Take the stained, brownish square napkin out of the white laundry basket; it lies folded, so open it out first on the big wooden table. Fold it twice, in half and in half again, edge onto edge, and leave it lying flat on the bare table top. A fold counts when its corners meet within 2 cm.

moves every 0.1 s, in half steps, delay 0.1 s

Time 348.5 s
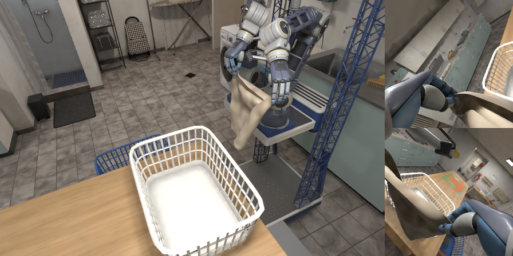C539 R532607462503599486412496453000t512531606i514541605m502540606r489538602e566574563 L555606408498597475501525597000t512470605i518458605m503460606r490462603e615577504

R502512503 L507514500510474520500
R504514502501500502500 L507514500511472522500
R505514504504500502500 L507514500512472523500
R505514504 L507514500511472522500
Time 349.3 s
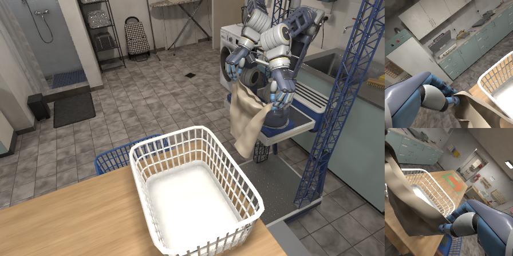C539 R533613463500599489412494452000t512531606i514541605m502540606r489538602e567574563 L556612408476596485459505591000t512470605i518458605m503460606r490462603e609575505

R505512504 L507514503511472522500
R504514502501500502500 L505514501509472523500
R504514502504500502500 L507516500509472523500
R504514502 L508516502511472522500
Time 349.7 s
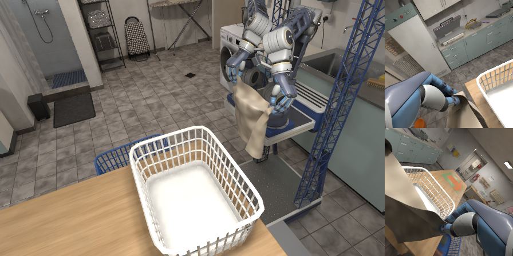C539 R533617463498599490412494453000t512531606i514541605m502540606r489538602e567574563 L557616408464592485442490581000t512470605i518458605m503460606r490462603e607575505

R505514504502500503500 L508514502511474522500
R503514505 L507514503511474522500e501500495
R504512502502500503500 L507516503511472522500
R504512502 L507516503511472522500
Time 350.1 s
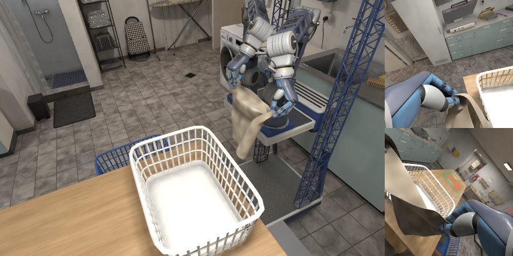C539 R533620464496600492412493453000t512531606i514541605m502540606r489538602e567574563 L558619408454587484431476568000t512470605i518458605m503460606r490462603e606575504

R504514502501500502500 L508516502511472522500
R505514504502500503500 L507516503511474522500
R505514504 L507516503511474522500
R504514502504500502500 L507516503509472523500
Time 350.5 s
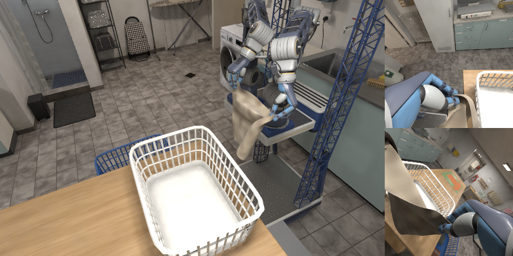C539 R533623464495600493412492453000t512531606i514541605m502539606r489538602e567574562 L558622408444580481424459550000t512470605i518458605m503460606r490462603e605575504

R502514503 L505514501509472523500
R502512503 L504512502510476520500
R503508505501500502500 L505512504509480515500
R504506502 L505510504506484513500
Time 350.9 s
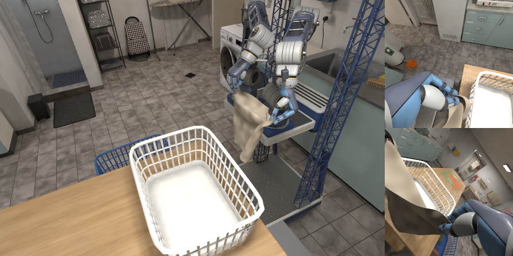C539 R534626464493600495412492453000t512531606i514541605m502539606r489538602e566575562 L559626408435571473424442529000t512470605i518458605m503460606r490462603e605575504

R504506502501500502500 L504506502505488511500
L503502501502492508500
R502502503 L503500501502496503500
L504500502501498502500
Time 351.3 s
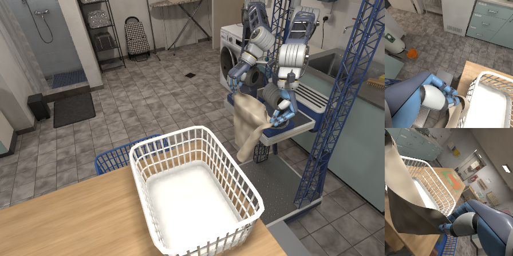C539 R534628464492600496412491453000t512531606i514541605m502539606r489538602e566575562 L559628408433567470426435520000t512470605i518458605m503460606r490462603e605575504

R501498502
hold
L501498502
hold
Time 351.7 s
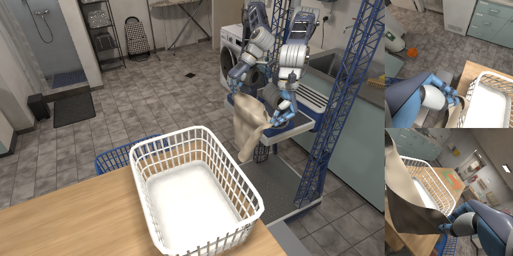C539 R534628464492600496412491453000t512531606i514541605m502539606r489538602e566575562 L559628408432567469427434519000t512470605i518458605m503460606r490462603e605575504

hold
hold
hold
hold
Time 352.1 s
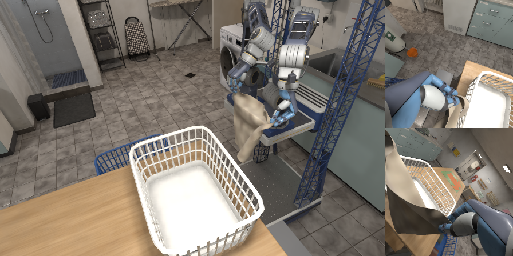C539 R534628464492600496412491453000t512531606i514541605m502539606r489538602e566575562 L559628408432567469427434519000t512470605i518458605m503460606r490462603e605575504

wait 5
Le490498503
Le484498508
Le481498507
hold
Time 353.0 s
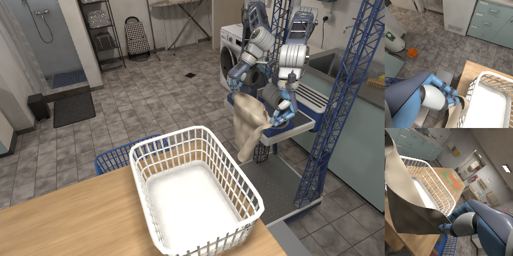C539 R534628464492600496412491453000t512531606i514541605m502539606r489538602e566574562 L559628408432567469427435519000t512470605i518458605m503460606r490462603e603575505

Le483498506
hold
Le484498505
hold
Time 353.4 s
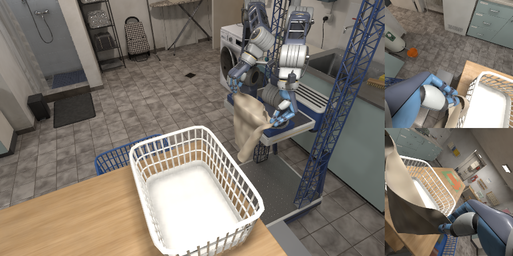C539 R534628464492600496412491453000t512531606i514541605m502539606r489538602e566574562 L559628408432567469427435519000t512470605i518458605m503460606r490462603e600574506

Le486500504
hold
hold
Le489500505
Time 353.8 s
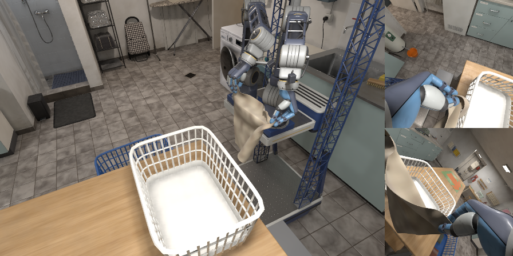C539 R534628464492600496412491453000t512531606i514541605m502539606r489538602e566575562 L559628408432567469427435519000t512470605i518458605m503460606r490462603e597574507

hold
hold
Le488500503
hold
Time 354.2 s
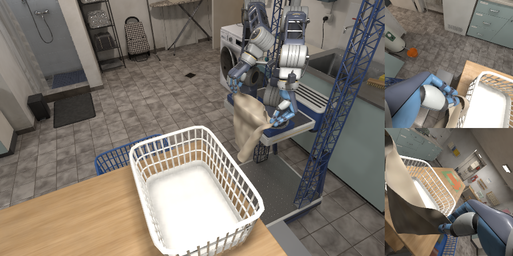C539 R534628464492600496412491453000t512531606i514541605m502539606r489538602e566575562 L559628408432567469427435519000t512470605i518458605m503460606r490462603e596574507

hold
Le489500502
hold
Le488500503
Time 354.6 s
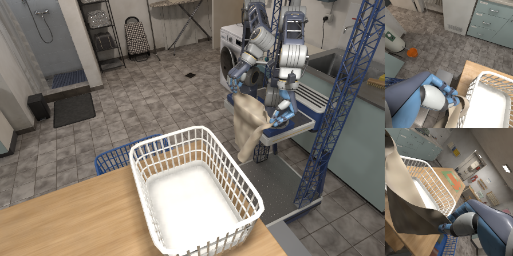C539 R534628464492600496412491453000t512531606i514541605m502539606r489538602e566575562 L559628409432567470427435519000t512470605i518458605m503460606r490462603e593574508

hold
Le489500502
hold
Le488500503
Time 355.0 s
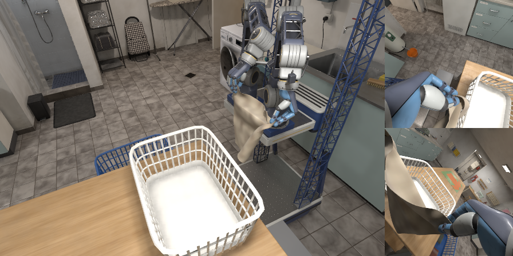C539 R534628464492600496412491453000t512531606i514541605m502539606r489538602e566575562 L559628408432567469427435519000t512470605i518458605m503460606r490462603e591574509

hold
R503496501501500502500 L503500501502500499500e487500498
R504484500 L501504502511502498500
R505470497504502502500 L503510501520502498500
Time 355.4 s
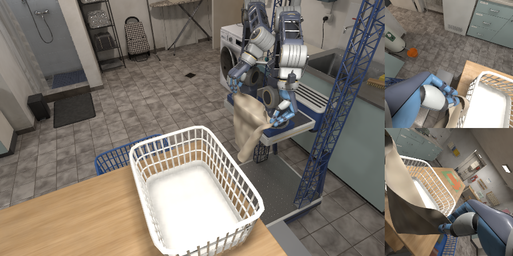C539 R534628464492600496412491453000t512531606i514541605m502539606r489538602e566574561 L559628408432567470427435519000t512470605i518458605m503460606r490462603e589574509

R506458494505502504500 L499516503527506495500
R506452491506500506500 L498518504534508494500
R508450490506500506500 L497518507536508494500
R508452490506500506500 L496520509536506494500
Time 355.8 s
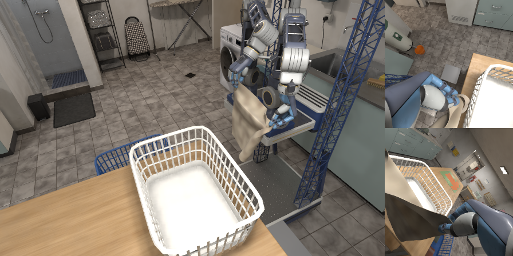C539 R534621463490599499412490453000t512531606i514541605m502539606r489538602e564575559 L559631409434573483425435510000t512470605i518458605m503460606r490462603e592575499

R506454491506502506500 L494520513536506494500
R505454490504502507500 L494520513536508494500
R505456490504500507500 L492518517536508494500
R506458491505500509500 L491518520536508494500
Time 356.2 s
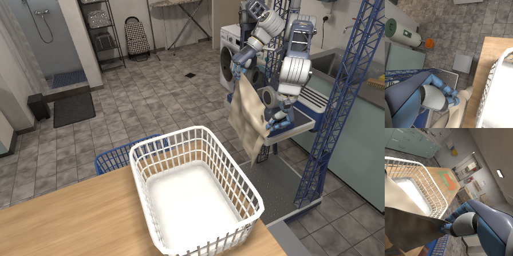C539 R535610461485599503412488453000t512531606i514541605m502539606r489538602e561576554 L557636412437577510422437495000t512470605i518458605m503460606r490462603e595577484

R506460491507502508500 L488520526536508494500
R506460491506502506500 L485520530536506494500
R505462492504502507500 L481518535536506494500
R506464491504500507500 L481516537536508494500e500524453
